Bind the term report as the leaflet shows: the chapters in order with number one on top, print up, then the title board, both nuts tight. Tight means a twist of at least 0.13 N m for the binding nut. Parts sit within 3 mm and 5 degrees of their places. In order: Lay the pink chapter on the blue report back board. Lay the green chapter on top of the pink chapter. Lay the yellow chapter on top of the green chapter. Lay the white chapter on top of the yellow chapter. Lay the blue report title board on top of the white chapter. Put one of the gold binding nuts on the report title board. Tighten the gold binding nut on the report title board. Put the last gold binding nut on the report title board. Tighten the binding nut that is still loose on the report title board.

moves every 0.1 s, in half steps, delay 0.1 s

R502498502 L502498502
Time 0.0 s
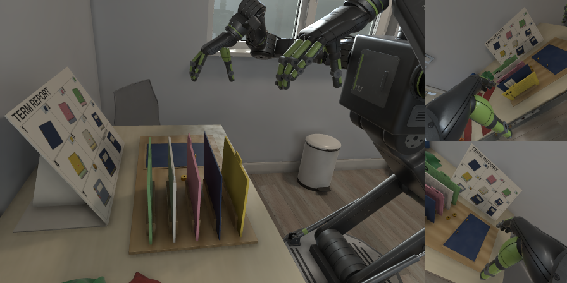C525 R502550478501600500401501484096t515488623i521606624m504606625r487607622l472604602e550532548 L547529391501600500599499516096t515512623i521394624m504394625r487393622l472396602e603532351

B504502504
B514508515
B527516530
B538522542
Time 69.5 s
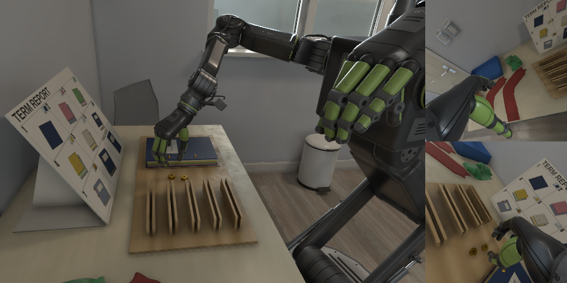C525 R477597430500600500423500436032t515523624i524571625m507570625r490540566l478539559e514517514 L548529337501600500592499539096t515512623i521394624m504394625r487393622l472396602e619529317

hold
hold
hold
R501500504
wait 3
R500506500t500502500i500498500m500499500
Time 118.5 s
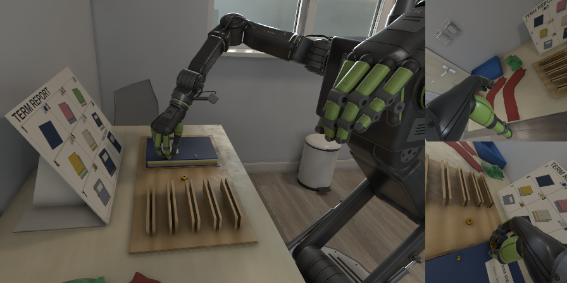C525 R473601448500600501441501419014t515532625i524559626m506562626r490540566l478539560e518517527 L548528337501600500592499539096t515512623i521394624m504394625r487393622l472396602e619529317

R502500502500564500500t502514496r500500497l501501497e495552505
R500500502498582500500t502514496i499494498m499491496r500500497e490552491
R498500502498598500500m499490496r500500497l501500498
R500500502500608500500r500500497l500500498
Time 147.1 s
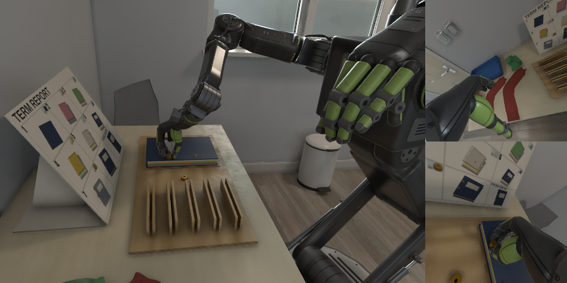C525 R473602448499600500417499556010t514534623i524559625m506559624r490540561l479539555e512517499 L548528337501600500592499539096t515512623i521394624m504394625r487393622l472396602e618530317

Rt506526489r500501497l500501498
hold
hold
R501500504500522498500t508526490m499488494r499501499l500501499
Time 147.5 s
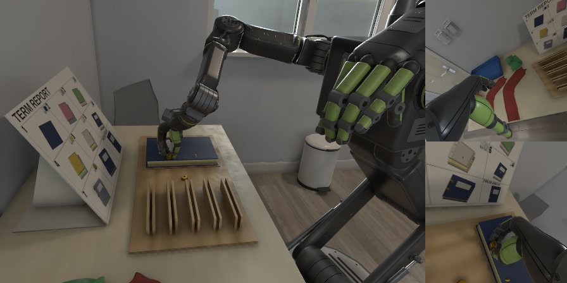C525 R473602448499600500425499566010t512534623i525559625m506560625r490541557l479540553e511518496 L548529337501600500592499539096t515512623i521394624m504394625r487393622l472396602e618530317

R501500504498540498500
R501500504500530500500
R501500504500512500500t509525489r500502499l500501499
hold
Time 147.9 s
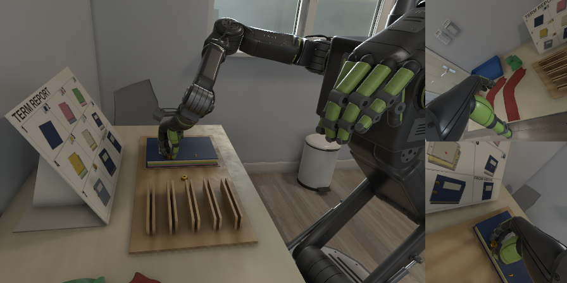C525 R473602448500600500438500578010t511534623i525558625m505559624r490542557l478541552e511520492 L548529337501600500592499539096t515512623i521394624m504394625r487393622l472396602e618530317

Rt511526489i496488495
R501498506500504500500
R501498506500522500500
R501500504500538500500
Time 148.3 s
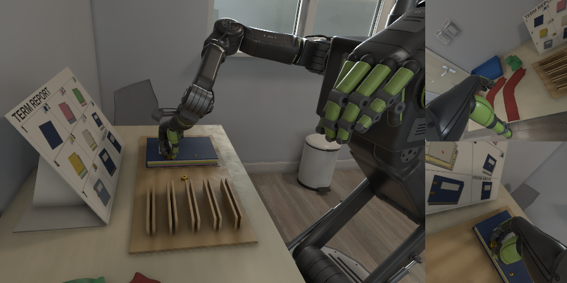C525 R473602448500600500440500580010t512534623i524559625m505559624r490543556l478542551e511520492 L548529337501600500592499539096t515512623i521394624m504394625r487393622l472396602e618530317

R498500502500528500500i497485494m500493497
R498500502500512500500
hold
hold
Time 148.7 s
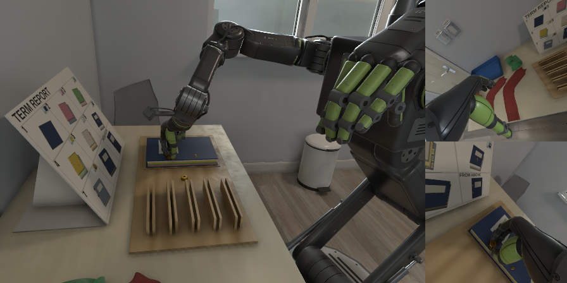C525 R473602448500600501455499589009t512534623i524560625m505556623r490543556l478542551e511522489 L548529337501600500592499539096t515512623i521394624m504394625r487393622l472396602e618530317

R499500504498522500500
R499502504498540500500
R499502504500530500500
Rt512527489
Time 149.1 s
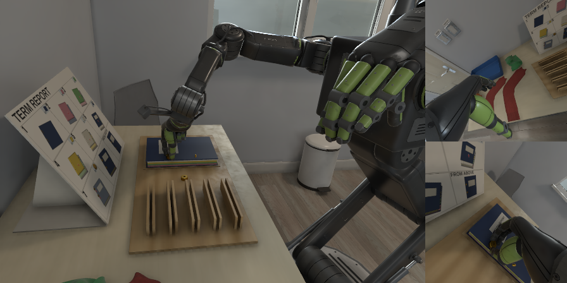C525 R473602448500600500469500595009t512534624i524560625m505557624r490543556l478542551e511523486 L548529337501600500592499539096t515512623i521394624m504394625r487393622l472396602e618530317

hold
hold
R496502503498522500500
R496502503498540500500
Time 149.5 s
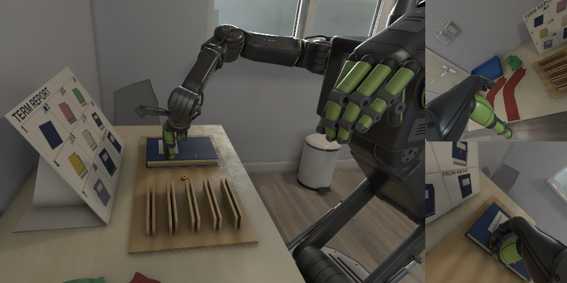C525 R473602448500600501473499596009t513534624i523560625m505556623r490543556l478542551e511524486 L548528337501600500592499539096t515512623i521394624m504394625r487393622l472396602e618530317

R496502503500530500500i497484494m500496498
hold
R497502505
Rt514526489i498485494
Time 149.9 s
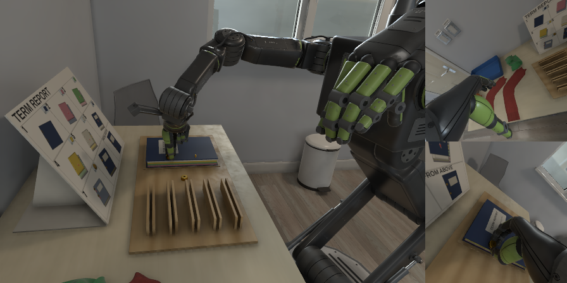C525 R473602448500600501492499600008t511535623i523560625m505555623r490543556l478542551e512526482 L548529337501600500592499539096t515512623i521394624m504394625r487393622l472396602e618530317

R497502505498504500500
R497502505498522500500
R497502505498538500500
R497502505500530500500t515526489i497484494m501497499
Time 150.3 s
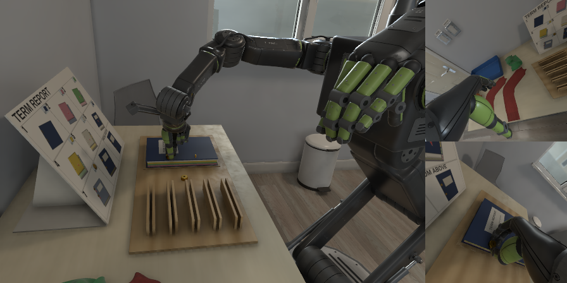C525 R473602448500600500502500600007t511535623i524560625m505555623r490543556l478542551e512527482 L548528337501600500592499539096t515512623i521394624m504394625r487393622l472396602e618530317

hold
hold
Rt516525489
R495502505498504500500
R495502505498516500500t516524490i496485494m500498499
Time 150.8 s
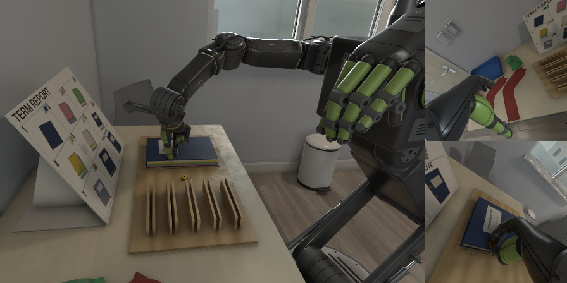C525 R474602448500600501511499599007t511535623i525560625m506555623r490543556l478542551e512529480 L548528337501600500592499539096t515512623i521394624m504394625r487393622l472396602e618530317

R495502507498524502500
R495502507500518502500
Rt516524490
hold
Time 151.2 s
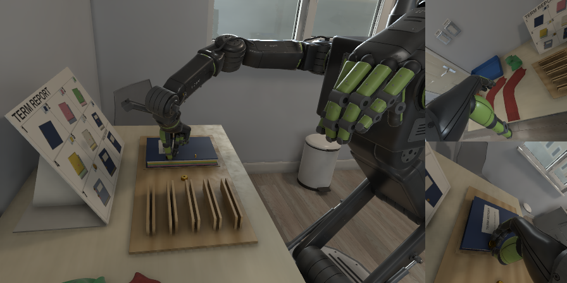C525 R474602448500600500522499598008t511535623i524560625m506555623r490543556l478542551e512530478 L548529337501600500592499539096t515512623i521394624m504394625r487393622l472396602e618530317

R495502507498502500500
R495502507498504500500
R495502507498516502500
R495502507500526502500
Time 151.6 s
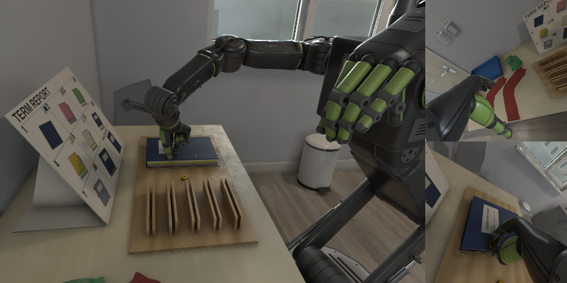C525 R474602448500600500524500597008t511535623i523560625m506555623r490543556l478542551e512530478 L548528337501600500592499539096t515512623i521394624m504394625r487393622l472396602e618530317

R495502507500520500500
hold
hold
R493502507498514502500
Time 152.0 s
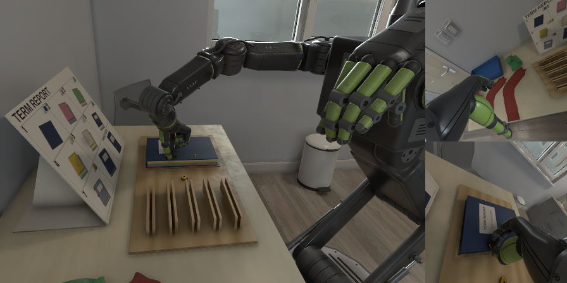C525 R474602448501600500535499594007t511535623i523560625m506554623r490543556l478542551e513532476 L548529337501600500592499539096t515512623i521394624m504394625r487393622l472396602e618530317

R493502507498526502500
R493502507500520502500m499500500
hold
hold
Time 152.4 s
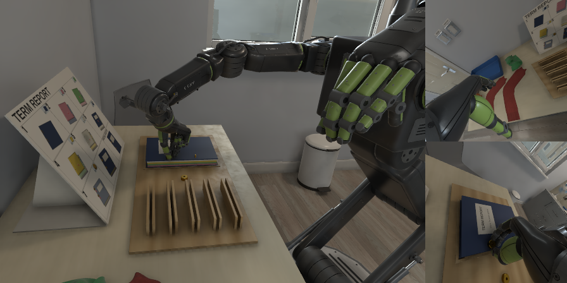C525 R474602447500600501545499589006t510536623i523560625m506554623r490543556l478542551e513533475 L548529337501600500592499539096t515512623i521394624m504394625r487393622l472396602e618530317

R493502509498516500500m500495497
R493502509498526500500
R495502509500520502500
Rm501500500
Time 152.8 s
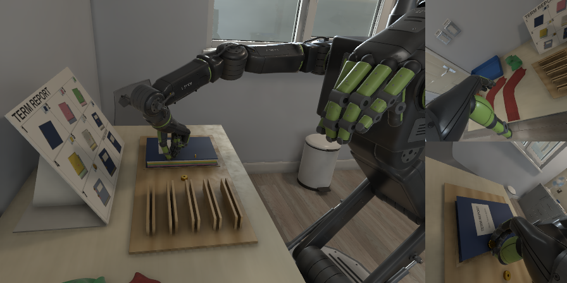C525 R474602447501600500555499584004t510536623i523560625m505551621r490543556l478542551e514535473 L548529337501600500592499539096t515512623i521394624m504394625r487393622l472396602e618530317

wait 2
R493500509t509512496i499492497
R493498509t499500500i500499500
R493494509t500498500i500502500m500502500
R493490509t501499500i500501500m500501500
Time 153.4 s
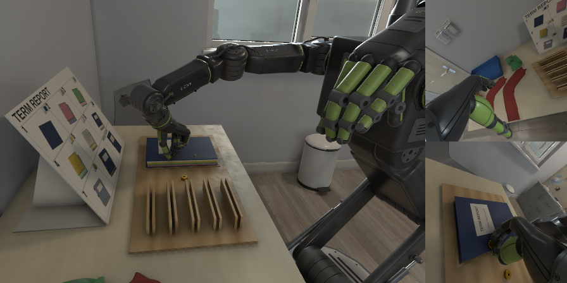C525 R474602447501600501556499583005t509536623i523560625m506551621r490543556l478542551e514535473 L548529337501600500592499539096t515512623i521394624m504394625r487393622l472396602e618530317

R495488509t502498500i500503500m500503500
R495488509t502496500i500505500m500505500
R497490507t505491501i500507501m500514503r500500503l500500503
Rt507490501m500516504r500498506l500499504
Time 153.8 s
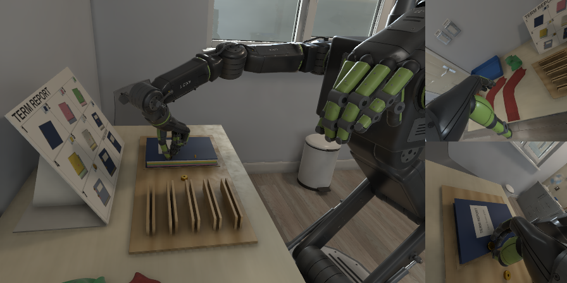C525 R473600448500600501556499583013t508531623i523563625m506555621r490543556l478542551e514534474 L548529337501600500592499539096t515512623i521394624m504394625r487393622l472396602e618530317

Rt505494501m500510503r500499504l501498506
Rt502499501i500501500r500498505l501498503
Ri500501500r500499504l500499502
Rr500498503l500500502
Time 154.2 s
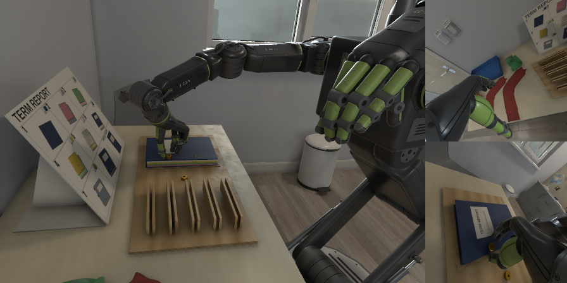C525 R473600448500600501556500583031t515523624i523568626m506569625r490541561l478540556e514534474 L548529337501600500592499539096t515512623i521394624m504394625r487393622l472396602e618530317

R500494502t500500499i500502500m500501501r500500502
R500484502t500499500r500500502
R507480495498482500500t500499500l501500501
R517480481500448500500
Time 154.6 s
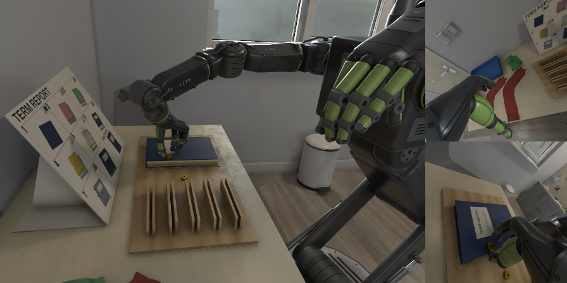C525 R473599448500600501556500583031t515524624i523570626m506570625r490540565l478540558e513533474 L548529337501600500592499539096t515512623i521394624m504394625r487393622l472396602e618530317

R526484471500422500500l500499501
R527486467500414500500l500499501
R525488467500416500500
R525492467502416500500
